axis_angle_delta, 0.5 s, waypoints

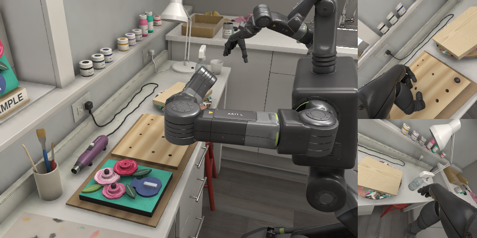R 390 -447 984, 0 1 -100, 88 -48 0, 96, tips 15 -12 123, 21 106 124, 4 106 125, -13 107 122, -28 104 102. L 516 -50 851, 1 0 -100, -99 17 -1, 16, tips 17 -25 106, 17 -69 108, 6 -43 74, -10 -40 66, -22 -39 60. Base. Camera 129 1005 1500, 30 -81 -50, -94 -34 1

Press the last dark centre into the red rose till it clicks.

right position: 0.0 0.0 0.0
left position: -3.0 -9.2 -2.8; rotation: 0.07 0.99 0.13 0.6; gripper: 1.6; thumb: 0.0 0.0 0.0; index: 0.0 0.0 0.0; middle: 0.0 0.0 0.0; ring: 0.0 0.0 -0.1; little: 0.1 0.0 -0.1
base: 0.0 0.0 0.0
